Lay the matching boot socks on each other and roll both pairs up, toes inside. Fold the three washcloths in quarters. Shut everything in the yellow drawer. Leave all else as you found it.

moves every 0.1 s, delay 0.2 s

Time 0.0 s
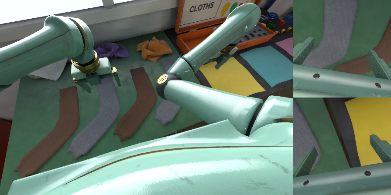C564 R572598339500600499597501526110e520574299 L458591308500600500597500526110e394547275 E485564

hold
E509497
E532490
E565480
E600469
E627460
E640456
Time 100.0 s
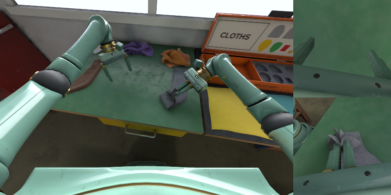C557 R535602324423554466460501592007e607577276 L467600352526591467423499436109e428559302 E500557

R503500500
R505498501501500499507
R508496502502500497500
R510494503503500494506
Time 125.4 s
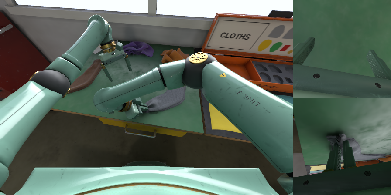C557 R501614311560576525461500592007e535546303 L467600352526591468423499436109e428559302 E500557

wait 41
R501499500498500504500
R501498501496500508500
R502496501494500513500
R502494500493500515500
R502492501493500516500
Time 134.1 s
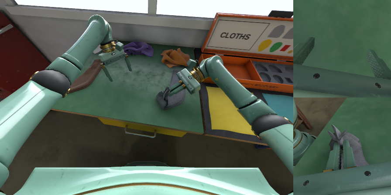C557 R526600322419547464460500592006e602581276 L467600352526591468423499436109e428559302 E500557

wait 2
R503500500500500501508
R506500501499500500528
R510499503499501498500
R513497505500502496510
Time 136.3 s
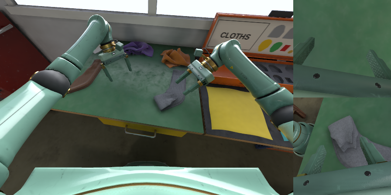C557 R540596328432568472477517596071e610570279 L467600352526591467423499436109e428559302 E500557

R495498497494513489500
R495499496494512489507
R495499497494512488500
R495499497494512488506
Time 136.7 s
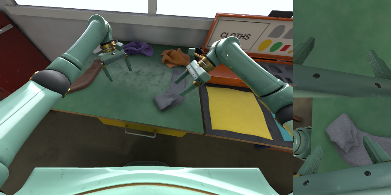C557 R537596327440577477499527596084e611567281 L467600352526591467423499436109e428559302 E500557

R495499496494512488500
R495499496495512489504
R495500497495513490500
R495502497495514490500
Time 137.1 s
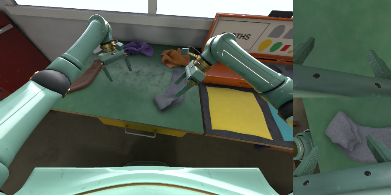C557 R535596326451585480521534592097e611562284 L467600352526591467423499436109e428559302 E500557

R495504497496515491500
R495505498497515492503
R495506498497516493500
R495506498496516493500
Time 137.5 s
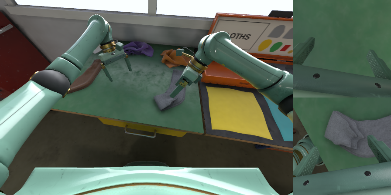C557 R533597325460590483544535583100e609559287 L467600352526591467423499436109e428559302 E500557

R496507498496516493500
R496507498497515492503
R496507497497515492500
R496506497497516493500
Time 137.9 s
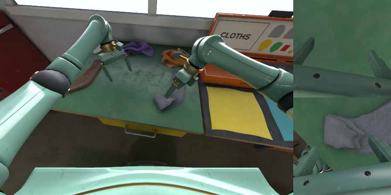C557 R531599324466593487566533568103e608558289 L467600352526591467423499436109e428559302 E500557

R496507497497516493500e493500505
R496509497497515493500
R497513498498511494500
R497516499499507497500
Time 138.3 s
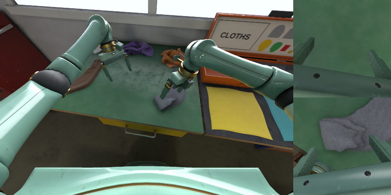C557 R530602323473596490581528551106e605557291 L467600352526591467423499436109e428559302 E500557

R497515499499503499500
R499513498
R500507499
hold
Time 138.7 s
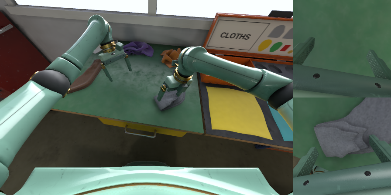C557 R528609323478597490589524538106e603559292 L467600352526591467423499436109e428559302 E500557

hold
R498499499
R496499498
R493499496501500499500
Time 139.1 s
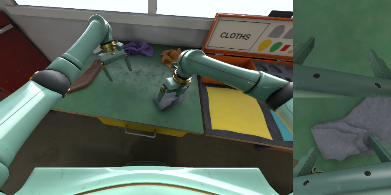C557 R528611323478597490589524538106e603560292 L467600352526591468423499436109e428559302 E500557

R491499496
R491499496
R491499496
R491499496500500499500
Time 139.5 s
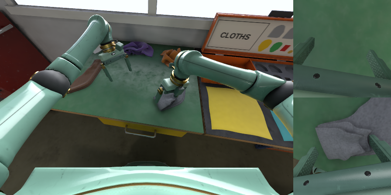C557 R525611321479597491590523538107e601560293 L467600352526591467423499436109e428559302 E500557

R491500496
R492500496501500498500
R494501497502499497500
R496502498502499494500
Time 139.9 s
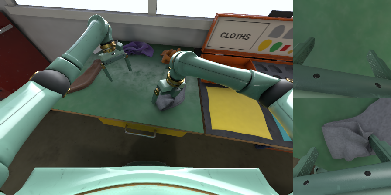C557 R521611320481598491590521538107e598560294 L467600352526591467423499436109e428559302 E500557

R498503498503500493500
R498503499503500492500
R499504499503500492503
R499504499504500492500
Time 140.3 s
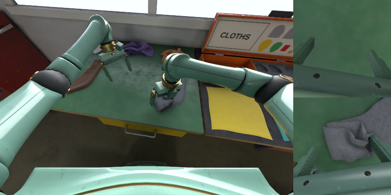C557 R520612319489599495591512539107e595559297 L467600352526591467423499436109e428559302 E500557

R499504499504500492495
R499503499503500494500
R499501499502500496500
R500500499501500498500
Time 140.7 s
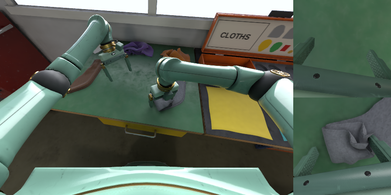C557 R519614319501600500592500540104e589557300 L467600352526591467423499436109e428559302 E500557

hold
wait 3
R500500499500500499484
R499500499501500498467
R498500498501500498500
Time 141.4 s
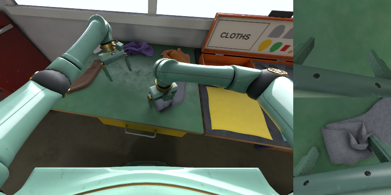C557 R519614319503600501592497540104e588556301 L467600352526591467423499436109e428559302 E500557

R497500498501500498490
R496500498501500498500
R495499498501500498493
R496499498
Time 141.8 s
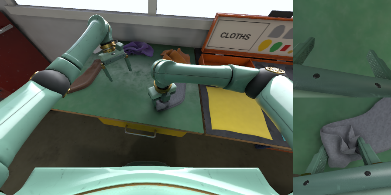C557 R519615318506600502592494540061e586556301 L467600352526591467423499436109e428559302 E500557

R497500498500500499500
hold
hold
hold
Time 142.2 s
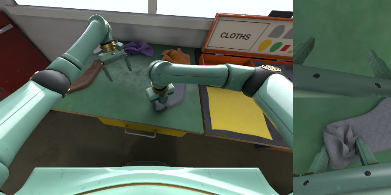C557 R517615318508600503591492540054e583555302 L467600352526591467423499436109e428559302 E500557

R499500499501501499493
R497499499501501498490
R495499498502500496490
R495499498502500495490
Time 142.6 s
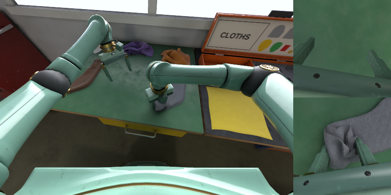C557 R516615318509600503592490539044e583555303 L467600352526591467423499436109e428559302 E500557

R494499498502500495490
R494499498502500496490
R495499497502500497490e489500502
R497499498501500497490
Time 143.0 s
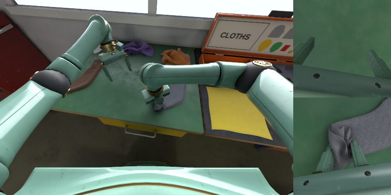C557 R514615317516599506591483538024e578553305 L467600352526591467423499436109e428559302 E500557

R498499499501500499490
R499500499501500500495
R500500499500500500500
hold
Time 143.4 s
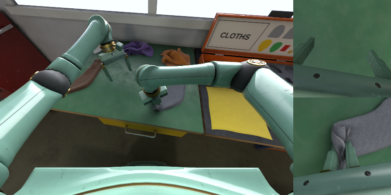C557 R513614317518598508590480538012e574552305 L467600352526591467423499436109e428559302 E500557

hold
R500499499499500504500
R500498499497500508500
R502498500494500513500
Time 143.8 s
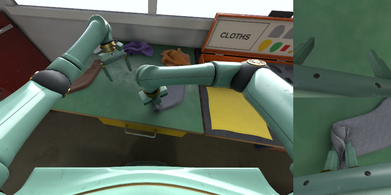C557 R513615317518598507590480538012e574553305 L467600352526591467423499436109e428559302 E500557

R501498500493500516500
R501498500493500517500
R502497500493499517500
R502497500493499517500
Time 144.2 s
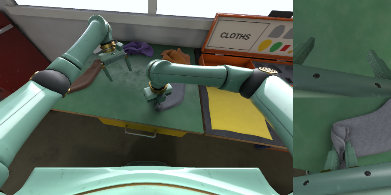C557 R513614317499600499592501539012e583557302 L467600352526591468423499436109e428559302 E500557

R501497500493500517500
R500497500492500517500
R500497500492500517500
R501497500493500517500
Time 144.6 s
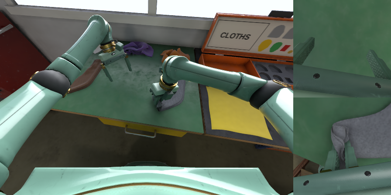C557 R514612317475596488588528538011e593563296 L467600352526591468423499436109e428559302 E500557

R501496500493500518500e514516482
R501496500493500518500e511516483
R501497500493501517500e509514484
R501497500493501517500
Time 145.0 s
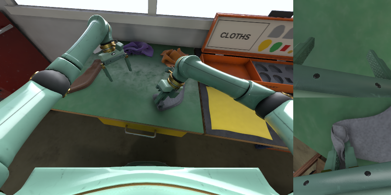C557 R514611317452585478578553534011e600568289 L467600352526591468423499436109e428559302 E500557

R501496500493500517500
R501497500493500517500
R501498500493500517500
R502498500492500517500
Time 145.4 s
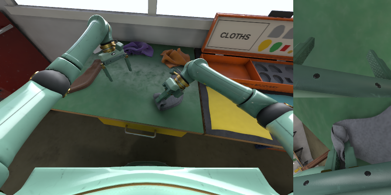C557 R514610317433568470562574527011e603574283 L467600352526591468423499436109e428559302 E500557

R502498500493500517500
R501499500494500514500
R501499499496500509500
R500499499498500505500
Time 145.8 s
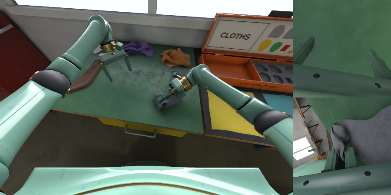C557 R515609318419546464542589518011e602579279 L467600352526591468423499436109e428559302 E500557

hold
hold
hold
hold
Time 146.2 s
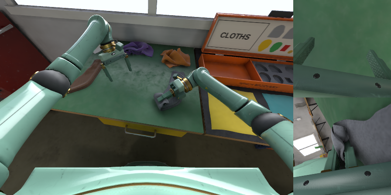C557 R515609317416540463536592516011e602581277 L467600352526591468423499436109e428559302 E500557

hold
R500499499
hold
R500500499
R500500499
hold
R500499499500500499511
R502499500501500497500
R504499502502500496500
R507498503502500496500
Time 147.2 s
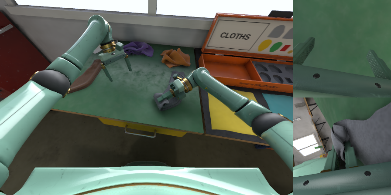C557 R515609317416540463537592516022e602580277 L467600352526591467423499436109e428559302 E500557

R508498503501500497500
R509498503501500497500
R509499503501500497505
R509498504501500497500
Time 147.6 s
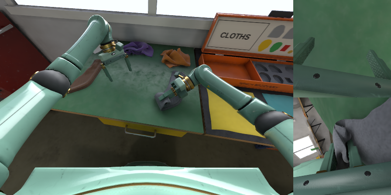C557 R518608318419545464542589518022e603578278 L467600352526591467423499436109e428559302 E500557

R509498504501500497500
R509497504502500497500
R510498503502500497503
R510498503501500497500
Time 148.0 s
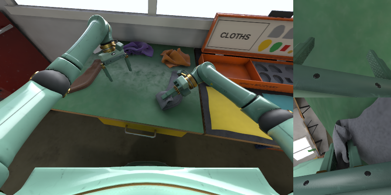C557 R522608320421549465546587519022e605576279 L467600352526591467423499436109e428559302 E500557

R510498503501500497500
R509497504502500497500
R508497503502500497500
R507497502501500497500
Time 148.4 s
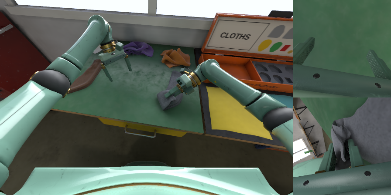C557 R526607322423554466549584521025e607574279 L467600352526591467423499436109e428559302 E500557

R505498502
hold
hold
R500499499
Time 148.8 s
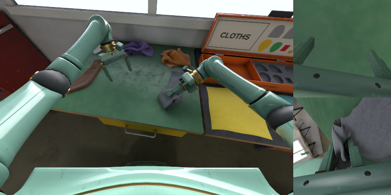C557 R529606323425557467553582522025e608572279 L467600352526591468423499436109e428559302 E500557

hold
R500499499500500499490
R499497499502500497490
R497495498504500493490
R494494497505499489500
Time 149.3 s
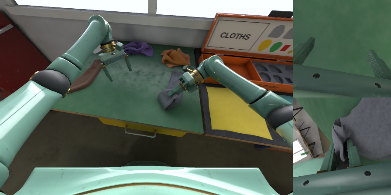C557 R529606323425558467553582522015e608572279 L467600352526591467423499436109e428559302 E500557

R493494496506499485500
R492494496507500483500
R492495495508500482500
R492496495508500482500
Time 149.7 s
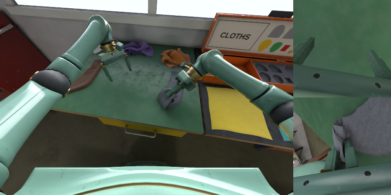C557 R527604322437572472566569529012e609568282 L467600352526591467423499436109e428559302 E500557

R493496496507500482503
R493495496507500482500
R492495497507500483497
R492496496508500483500
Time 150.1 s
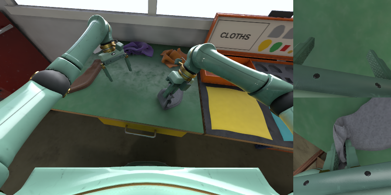C557 R523603321458589481582546535015e606562288 L467600352526591467423499436109e428559302 E500557

R491498496508500483500
R491501496507500483500
R492503496507500482500
R492505495507500482500
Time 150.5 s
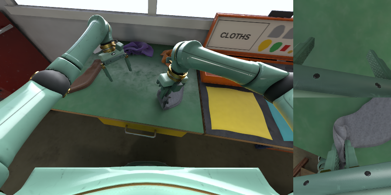C557 R520602319481598492590520539013e599555296 L467600352526591467423499436109e428559302 E500557

R491505495507500483500e467487516
R491504495508500483500e464487515
R492503496508499482500
R492504496507499482500
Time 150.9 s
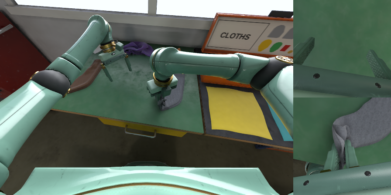C557 R516604317507600502592493539013e586548304 L467600352526591467423499436109e428559302 E500557

R491506496507500483500
R492508495507500483500
R494510496507500483500
R495508497506500486500
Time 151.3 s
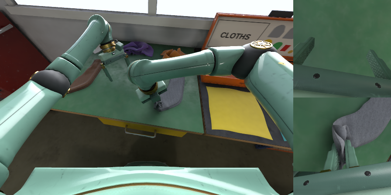C557 R513606316532594513586466537013e569541308 L467600352526591467423499436109e428559302 E500557

R496505498505500491500
hold
hold
R501500499500500500500
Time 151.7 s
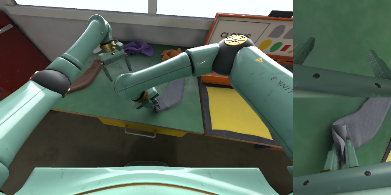C557 R511610315548585520579448533013e554538308 L467600352526591467423499436109e428559302 E500557

R500500499
R500499499500500500515
R499498499499500501500
R498497499498500503535
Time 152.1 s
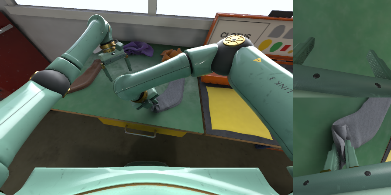C557 R511610315548585520578448533013e553538308 L467600352526591467423499436109e428559302 E500557

R497495500497500505500e511505500
R497493500497500507516
R497491499497500508500
R497489498497500508503
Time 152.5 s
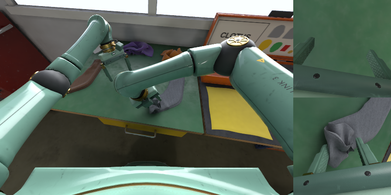C557 R510608315544588518581453535069e555539309 L467600352526591468423499436109e428560302 E500557

R496486497497500508500
R495484496497500508500
R495483496496500508500
R495482496496500508505
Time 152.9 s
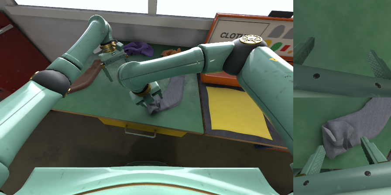C557 R509603314533593514586465537074e561538309 L467600352526591467423499436109e428560302 E500557

R495482496496500508500
R495483496497500508500
R496487497497500506500
R497490497498500504500e506502500
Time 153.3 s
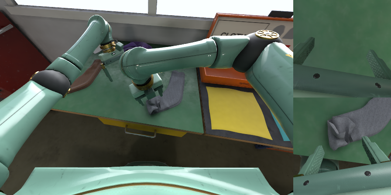C557 R506596313521597508589477539079e566536309 L467600352526591467423499436109e428560302 E500557

Re504503500
R500498499500500501500
hold
hold
